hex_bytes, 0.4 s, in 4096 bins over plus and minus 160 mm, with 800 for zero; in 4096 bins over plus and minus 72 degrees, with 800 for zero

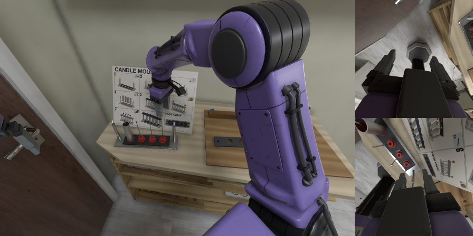R -61 403 477, -4 100 2, 46 0 89, 46. L -412 320 195, 0 100 0, 83 0 56, 94. Base. Head -34 43. Camera 1426, 0 69 73, 100 0 0

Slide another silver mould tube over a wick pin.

48FB287C87EA82599583F800800800800800800000800800800800800
